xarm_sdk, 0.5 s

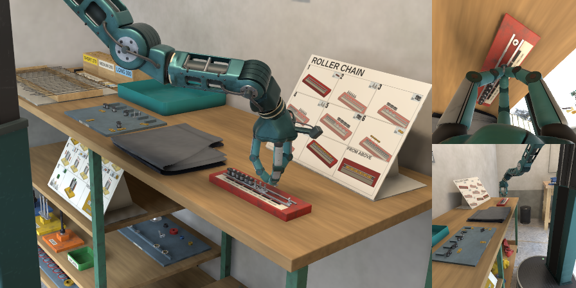R 255 -520 66, 0 0 -100, -91 40 0, 3, tips 0 -9 152, 8 5 152, -9 5 152. Base. Camera -835 -966 551, 83 45 -33, 49 -87 3
arm.set_servo_cartesian([254.6, -519.6, 66.3, 179.9, -0.1, -113.8])
arm.set_gripper_position(16)
arm.move_thumb(0.0, -9.3, 152.3)
arm.move_index(8.4, 4.9, 151.8)
arm.move_middle(-8.8, 5.1, 151.7)
base.move(0.0, 0.0, 0.0)

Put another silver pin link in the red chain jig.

arm.set_servo_cartesian([254.3, -519.8, 56.5, 185.3, 0.1, -112.9])
arm.set_gripper_position(0)
arm.move_thumb(0.0, -6.8, 151.3)
arm.move_index(8.2, 3.7, 151.6)
arm.move_middle(-7.8, 3.1, 151.7)
